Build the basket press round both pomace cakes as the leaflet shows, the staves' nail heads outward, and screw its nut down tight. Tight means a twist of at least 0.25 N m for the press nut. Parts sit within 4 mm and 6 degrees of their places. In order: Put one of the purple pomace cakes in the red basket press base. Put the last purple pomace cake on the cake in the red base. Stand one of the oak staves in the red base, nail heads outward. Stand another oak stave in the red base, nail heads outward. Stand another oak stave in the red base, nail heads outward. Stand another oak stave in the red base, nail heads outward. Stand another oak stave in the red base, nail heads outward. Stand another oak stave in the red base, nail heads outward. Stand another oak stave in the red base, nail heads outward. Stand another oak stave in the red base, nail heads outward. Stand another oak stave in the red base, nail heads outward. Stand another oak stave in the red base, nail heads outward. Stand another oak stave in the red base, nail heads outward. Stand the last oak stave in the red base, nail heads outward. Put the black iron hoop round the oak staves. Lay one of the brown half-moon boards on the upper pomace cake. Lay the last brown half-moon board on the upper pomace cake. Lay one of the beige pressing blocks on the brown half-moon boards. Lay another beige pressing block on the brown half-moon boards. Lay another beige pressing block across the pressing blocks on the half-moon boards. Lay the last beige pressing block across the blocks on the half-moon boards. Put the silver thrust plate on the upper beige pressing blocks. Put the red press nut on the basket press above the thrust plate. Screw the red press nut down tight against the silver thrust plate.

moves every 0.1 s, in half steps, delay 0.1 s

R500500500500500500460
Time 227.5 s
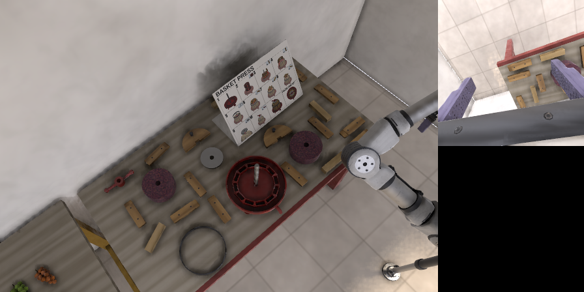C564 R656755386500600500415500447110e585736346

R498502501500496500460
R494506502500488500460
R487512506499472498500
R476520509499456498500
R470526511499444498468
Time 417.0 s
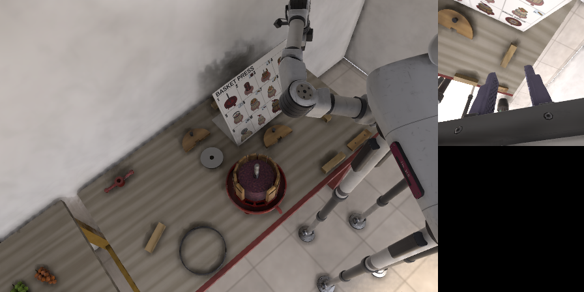C564 R561773474515599497523500597039e542718387

R500504500
R501516502e500516500
R500532500e501532502
R500542500e501544502
R500550500e498548501
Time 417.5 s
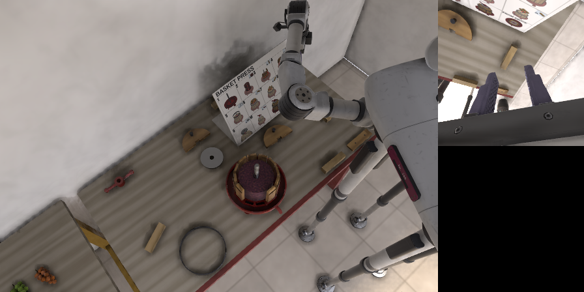C564 R561778474515599497523500597039e542722387

R500554500e498546501
R500548500e500542500
R500544500e500542500
R500540500e500542500
R500538500e500542500
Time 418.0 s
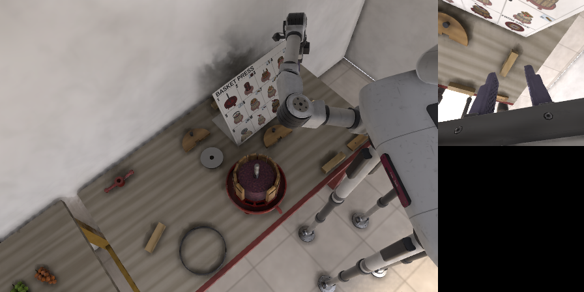C564 R561792474515599497523500597039e541737387

R500538500e500540500
R500540500e500538500
R500540500e500538500
R500536500e500538500
R500530500e501536502
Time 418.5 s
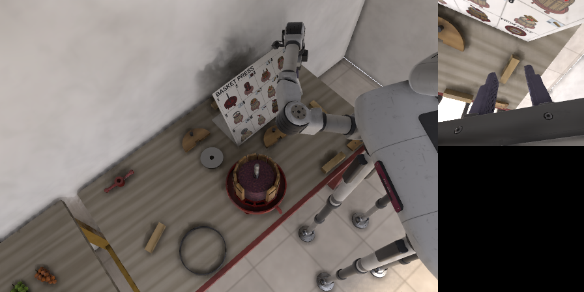C564 R561803474515599497523500597039e541748387

R500518500e503526500
hold
hold
hold
R500502500
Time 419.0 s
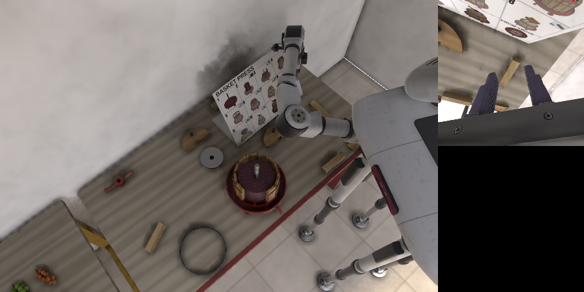C564 R561805474515599497523500597039e542751387

hold
R507502505500498503512
R516504513501496504500
R531510532502490512500e502490532
R550518552502482519500e499500560
R561526572503476526500e505498589
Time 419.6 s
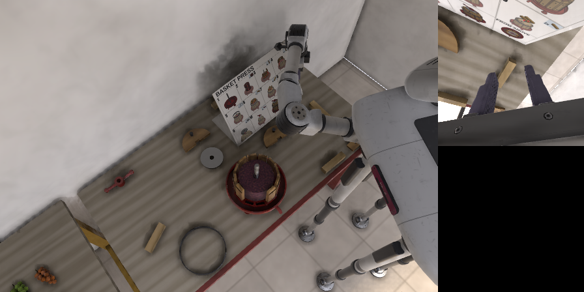C564 R566806479509600498517500599051e542750395

R556534586503472529500e509512613
R544542593502470532500e522510626
R528550598499468534500e539500633
R506554600498468535500
R484556601498468535500
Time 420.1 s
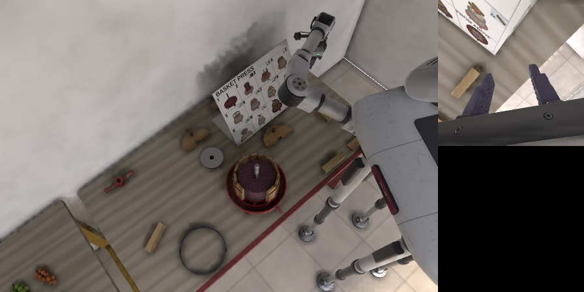C564 R578816501484599498493501600051e547751421

R461558595495468535500
R445556585492468535500
R427552572489468534500e568536594
R410544557488468533500
R400536542487470528500
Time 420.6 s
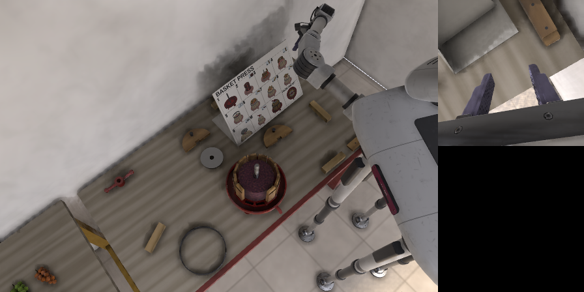C564 R565833527454586480460500592051e569760457

R395530529486472527500
R399528515488476523500
R413530504489480519500
R435530496493486513500
R465528495495494507500
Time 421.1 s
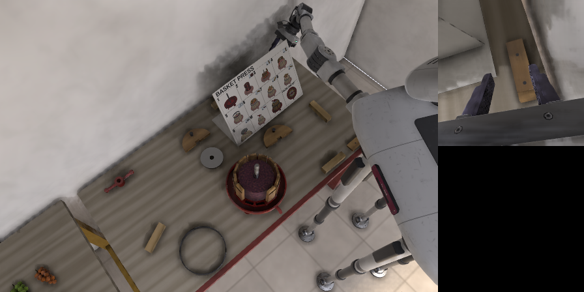C564 R540841533445572458440500580051e584779470

R482520497497498503500
R493510498
hold
hold
hold
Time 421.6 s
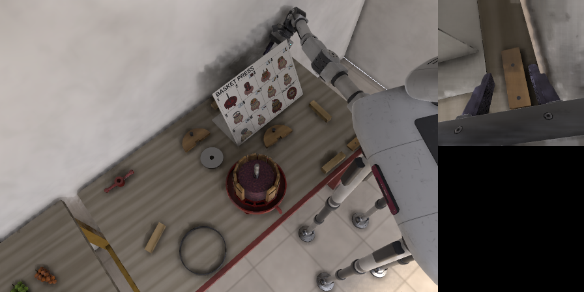C564 R537845532444570456438500579051e586783471

R496506498
R495514497
R493526495
R493534495501500502500
R493534495
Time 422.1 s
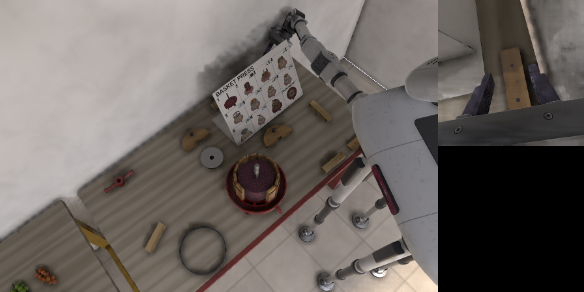C564 R536849531444571456438500579051e586786471

R495528497
R499520498
R500514500
hold
hold
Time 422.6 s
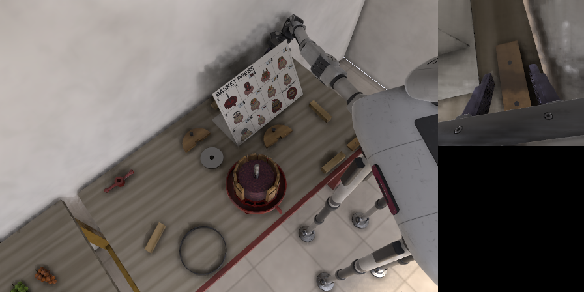C564 R535855531444570457438499579051e587789471

R501500502
hold
hold
R500502500500500500480
R500506500
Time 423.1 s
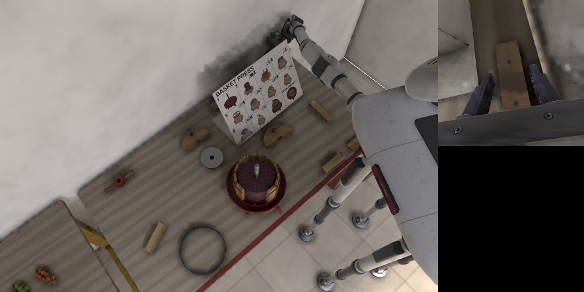C564 R535855531444570457438499579051e587789472

hold
hold
hold
R500498500
R500484500
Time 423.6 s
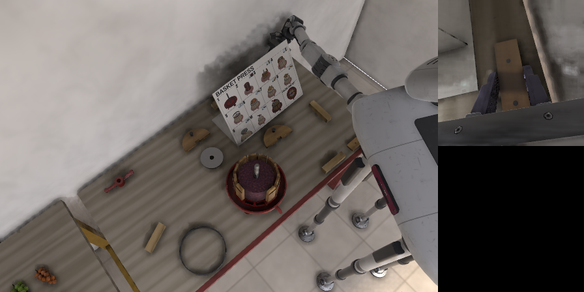C564 R535855531444570457438499579035e588790472

R502468499500500500494
R500442500
R500422500
R501406502
R501400502
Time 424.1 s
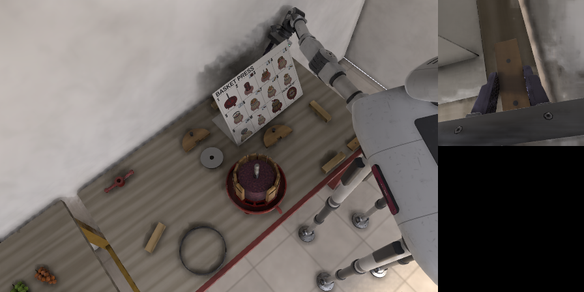C564 R535838531443570457439499579035e582777469

R500400500
R502408499
R500422497
R499436498
R499456498
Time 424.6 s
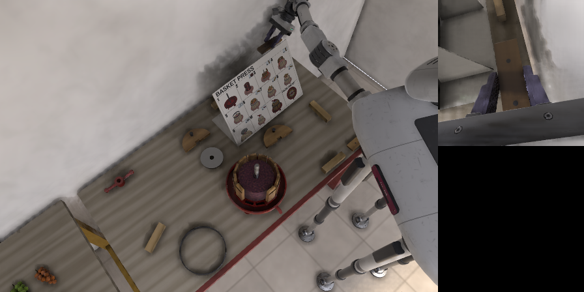C564 R536817531444571457439499579035e581766468

R500472500
R500488500
hold
hold
R500498500
R500492500e497498500
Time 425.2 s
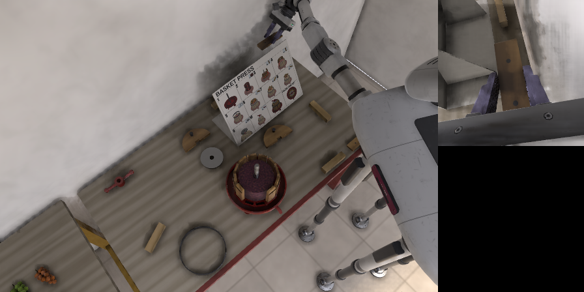C564 R536812531444570457438499579035e582763467

R500480500e497484500
R499466498e500468500
R500454500e503460500
R500454500e501460502
R500458500e500462500
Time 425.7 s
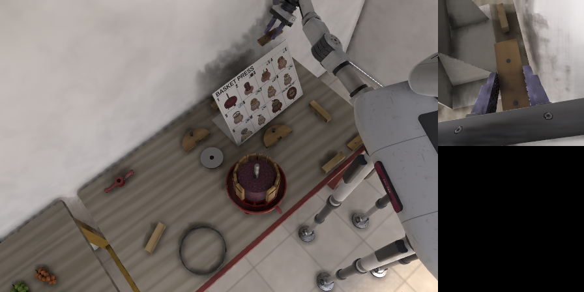C564 R536802531444570457438499579035e582755467

R500466500e500466500
R500468500e500466500
R500464500e500464500
R500464500e500464500
R500464500e500464500
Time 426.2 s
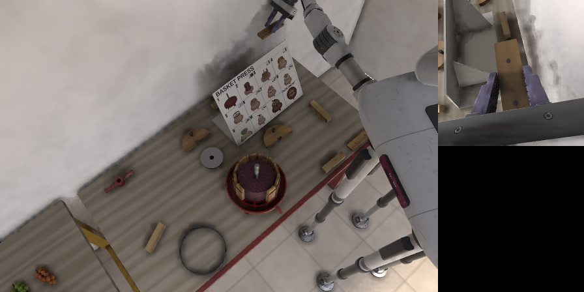C564 R535792531444570457438499579035e582745467

R500464500e500464500
R500464500e500464500
R500464500e500464500
R500464500e500464500
R500468500e500466500
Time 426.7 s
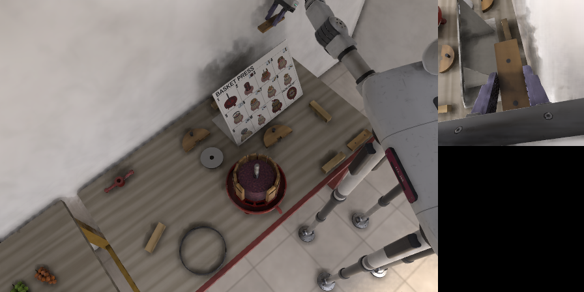C564 R535782531444570457438499579035e582735467

R500476500e498470501
Re498482501
hold
hold
hold
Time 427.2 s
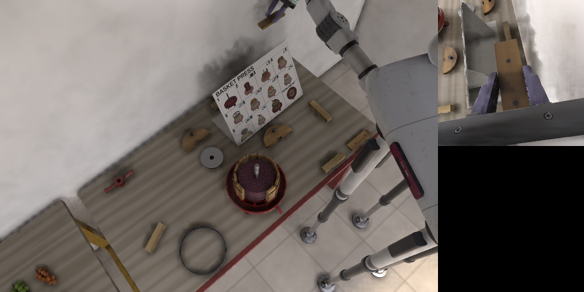C564 R535780531444570457438499579035e581731467

hold
R500498500
B495500503
B486501510
B475502517
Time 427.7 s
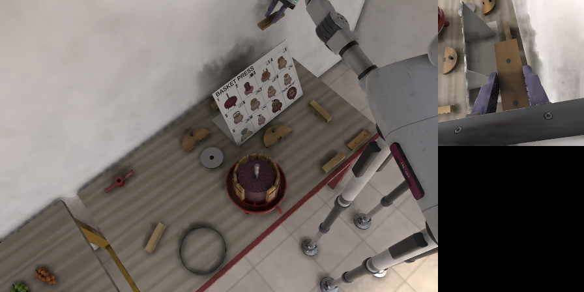C564 R534780528444570456437500578035e580731464

B465502524
B456502530
B449502535
B443502539
B438503543
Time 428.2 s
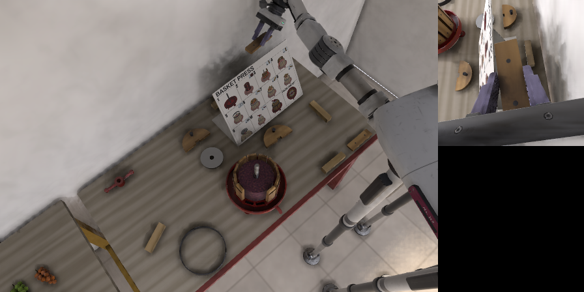C564 R516780489450570450429499570035e570731432

B434503546
B433502547
B433502546
B434502545
B436502544
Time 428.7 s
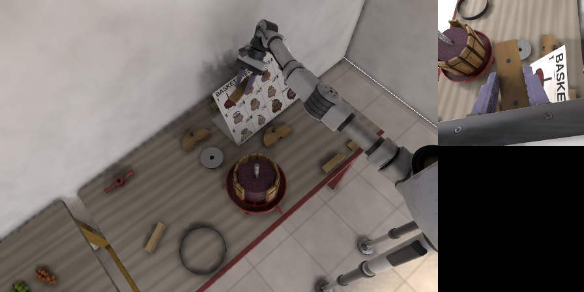C564 R499779429459570442418499557035e562731383

B441502541
B447502537
B454502532
B463502526
B472502520
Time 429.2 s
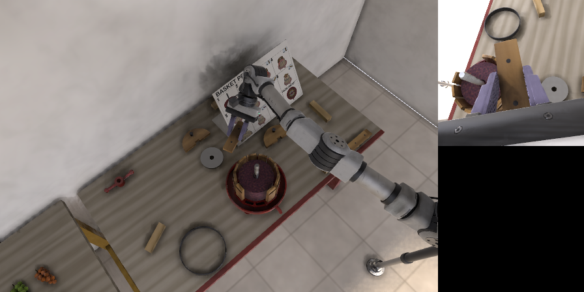C564 R494779386467571437411499546035e562731350

B482501513
B492501506
hold
hold
hold
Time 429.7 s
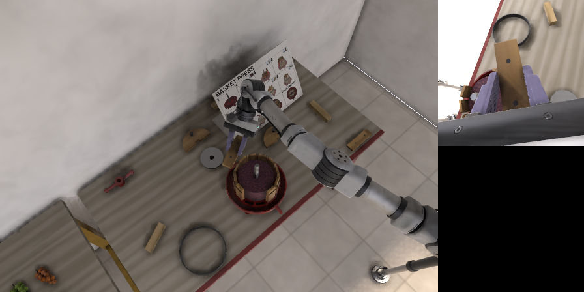C564 R493780375469570436410499543035e562731338

hold
hold
hold
R497506493506498498500
R495514484513494494500
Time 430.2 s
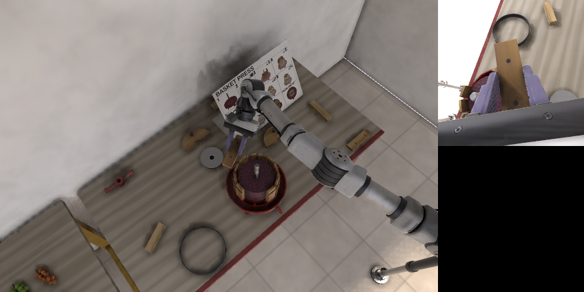C564 R493780374470572437409499542035e562731337

R491524466527488489500
R488536453539484484500
R492544442547482482500
R499550439550480483500
R508554437551480484500
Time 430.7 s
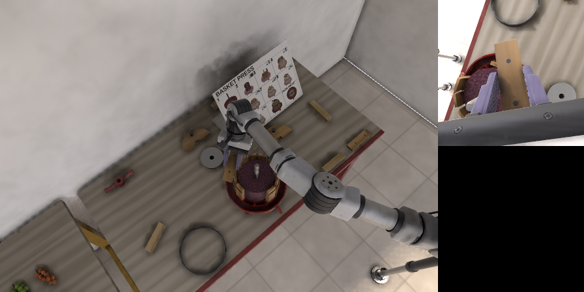C564 R491790361488592463404499528035e551729311

R519560438553480486500
R528562439552480488500
R533562440552480491500
R538560446552480491500
R543556452553480493500
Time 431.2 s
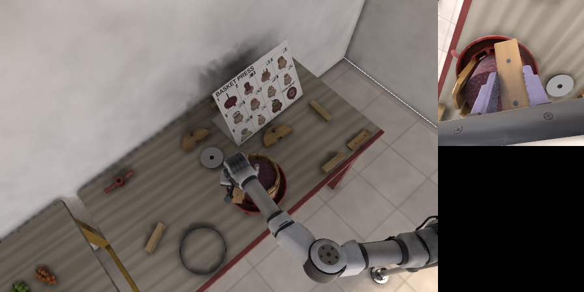C564 R498806345500600510400499510035e551737267

R551554458553480496500
R556550465554480500500
R558548476555480502500
R556544490554482503500
R547542513547484503500
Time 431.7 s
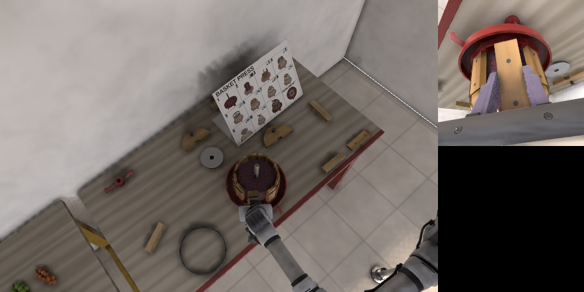C564 R512819337494582556400499490035e569760232

R534536532537488504500
R519526536520492502500e522556498
R505514529508496501500e500528510
R499508518
R499504508
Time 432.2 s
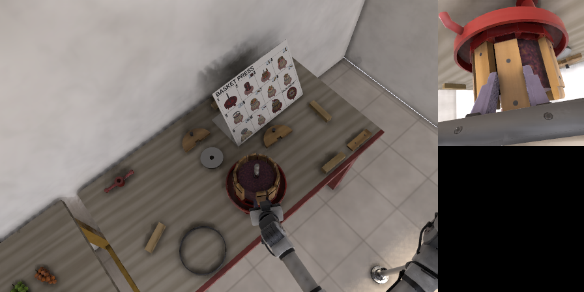C564 R517825345488571570401500484035e575773230

hold
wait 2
R502502499
R503502497
R503502497
R503506500
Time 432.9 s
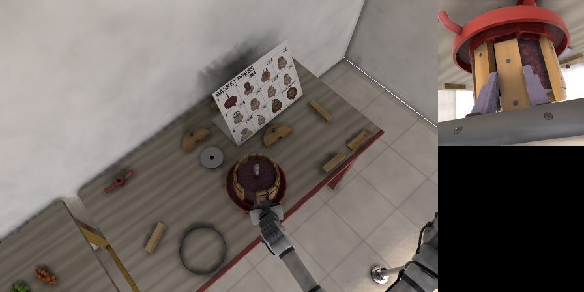C564 R517825345488571570401500484035e575773230

R501508502
R500510503
R498510501
R500510500
R500512500
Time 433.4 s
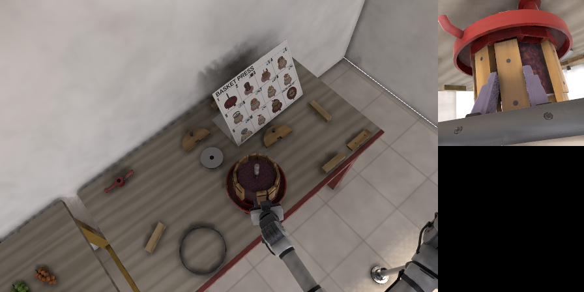C564 R517828345488571570401500484035e575774231

R500512500
R501512502
R501510502
R501510502
R500512500
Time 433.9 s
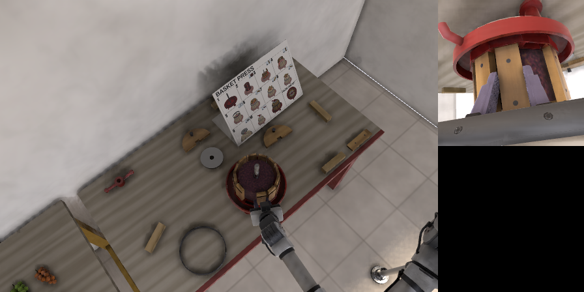C564 R517831345488571570401500483035e575775231

R500510500
R500506500
hold
hold
R500504500500498500514
R500504500500498500504
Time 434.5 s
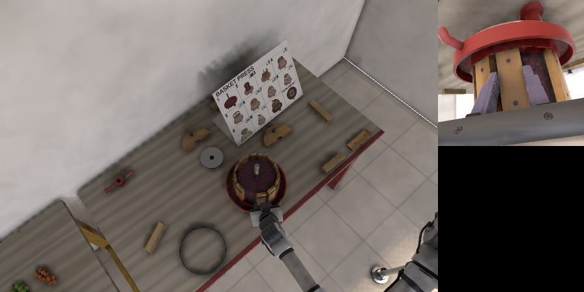C564 R517832345488571570401500483035e576776231

R502502493
R505498481
R520490468499512498500
R544480459497528500500
R564482461496544501500
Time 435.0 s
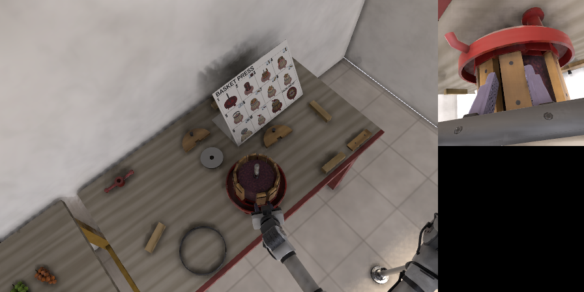C564 R521831340492571570401500489039e580775227

R577490474494554499500e509500492
R584498486494560499500e498502504
R586500492494564499500e488496510
R587502496494564502500e479492515
R585502500494562502500e474490519
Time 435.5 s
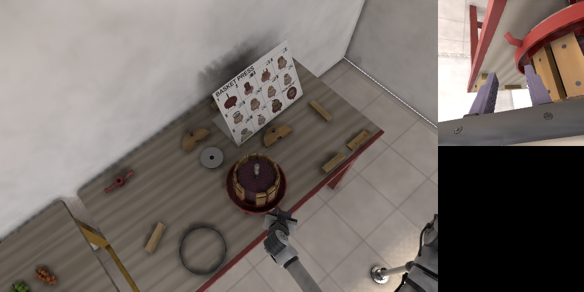C564 R542829334527575561408500540039e579774227

R585504503494562502500e469490525
R584504509495562504500
R583506513495562504500
R581506517497560503500
R580506523497560503500
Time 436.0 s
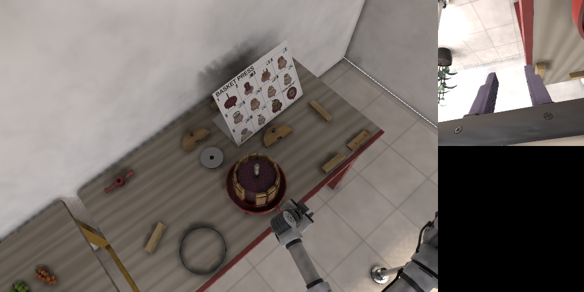C564 R565830336552578534446500584039e569771236

R581506527497560505500e453498566
R578508530498558507500
R578508532499558506500
R574508538501558504500
R571508540501558504500
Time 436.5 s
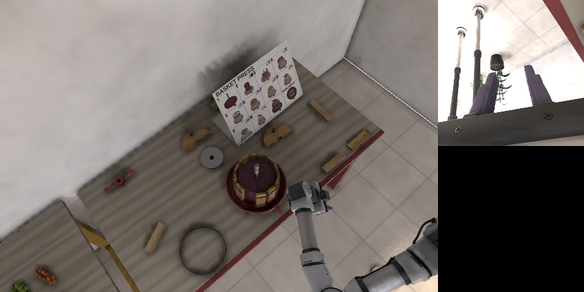C564 R584832342558581504493500600039e559771252

R568506543501558504500e465506613
R565506545502558506500e474508624
R563506549502558506500e481504626
R561506551504558505500e492504630
R558506553504558505500
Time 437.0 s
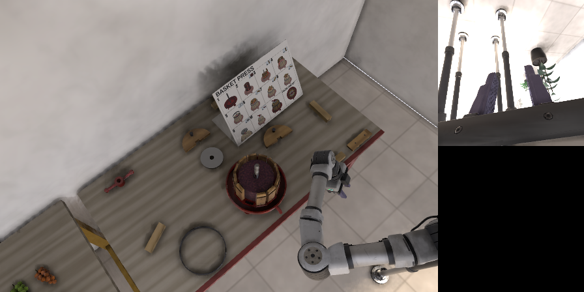C564 R602834354548584474547500588039e551772284

R555506556504558505500
R551506559505558503500
R546506563505558503500
R543506566505558503500
R543504568507558502500
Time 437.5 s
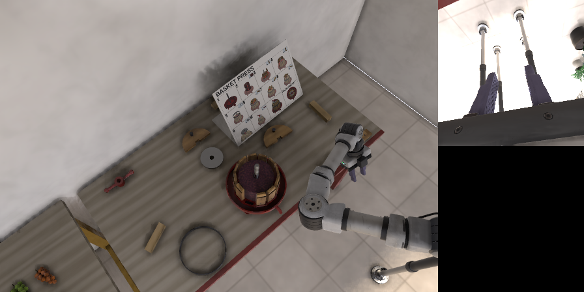C564 R618836372522587456589500545039e558770327

R538504569507560502500
R533504569506560501500
R527506571507560499500
R521508573507560499500
R516508574507560499500e557490562
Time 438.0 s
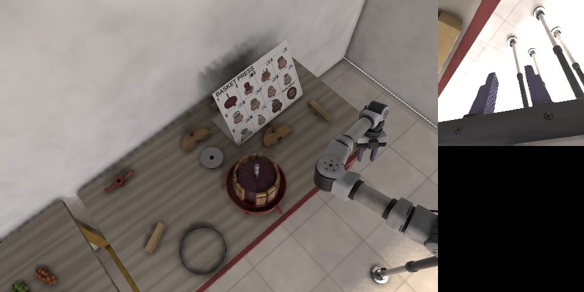C564 R627837391496590456599499489039e574766352

R512506572506560498500
R508508573507560497500
R504510574507560497500
R503512567506554498500
R502516557503544497500
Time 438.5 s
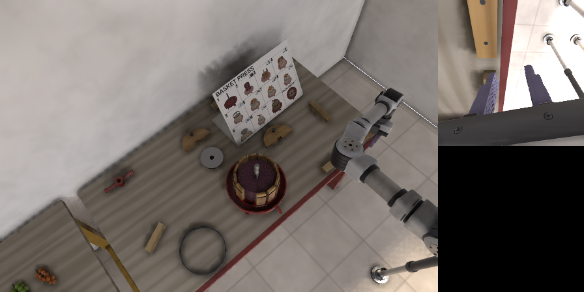C564 R629840412476592469578499438039e588762365

R501518543503532497500
R500518526503518497500
R499516511502508499500
hold
R500502500
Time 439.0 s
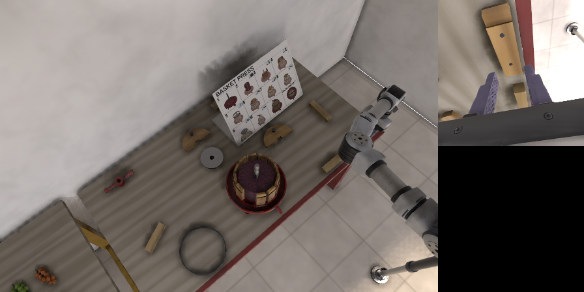C564 R629844420472593475563499423039e592763367

hold
hold
R500504500501500502512
R499510498
R500520500
R500528500
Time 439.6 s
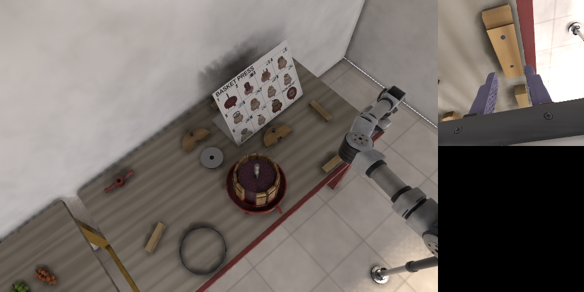C564 R629845420471593476563500423039e593764367

R500532500
R497530500
R499526498
R499522498
R500516500
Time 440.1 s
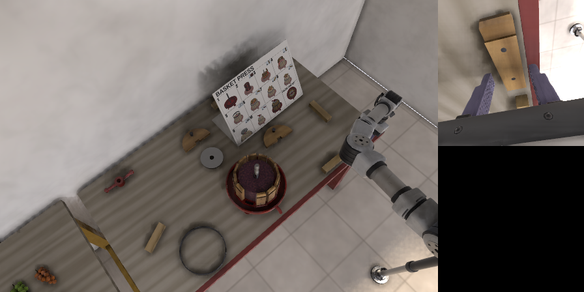C564 R629853419471593476563500423051e594768367

R500510500
hold
hold
hold
R500500500502500499480
hold
